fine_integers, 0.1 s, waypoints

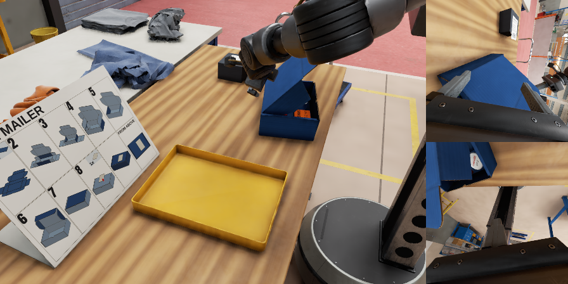R 338 -119 231, -53 32 -78, -2 -93 -37, 0. L 482 193 192, 10 -82 -57, -21 -58 79, 110. Base. Camera 257 1105 635, 32 -73 -60, -92 -40 0
33769,-11891,23067,-26596,-1248,7727,0,48158,19270,19236,21801,-1772,2249,11000,0,0,0

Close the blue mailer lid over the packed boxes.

33708,-11949,23116,-26598,-1196,7751,0,48469,14674,18543,22387,-5708,3048,11000,-4,4,-2
